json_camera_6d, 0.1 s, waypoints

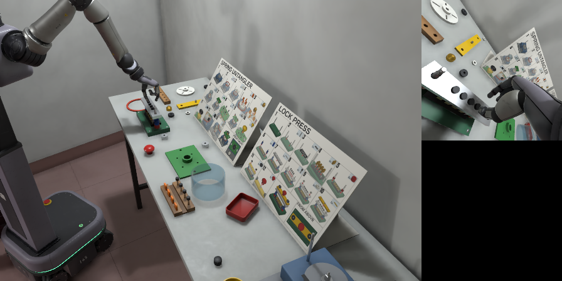R -255 -180 1598, 1 91 41, 98 -9 16, 13, tips 13 22 104, 12 57 105, 6 37 62, -8 34 55. Base. Camera 887, -2 -82 -57
{"arm": {"position": [-0.255, -0.180, 1.598], "rotation": [-0.185, -0.401, 0.897, 0.983, -0.089, 0.163], "gripper": 0.013, "thumb": [0.013, 0.022, 0.104], "index": [0.012, 0.057, 0.105], "middle": [0.006, 0.037, 0.062], "ring": [-0.008, 0.034, 0.055]}, "base": [0.000, 0.000, 0.000]}

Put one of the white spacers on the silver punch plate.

{"arm": {"position": [-0.265, -0.218, 1.622], "rotation": [-0.337, -0.417, 0.844, 0.941, -0.157, 0.299], "gripper": 0.013, "thumb": [0.013, 0.021, 0.104], "index": [0.012, 0.057, 0.105], "middle": [0.006, 0.037, 0.061], "ring": [-0.008, 0.034, 0.055]}, "base": [0.000, 0.000, 0.000]}
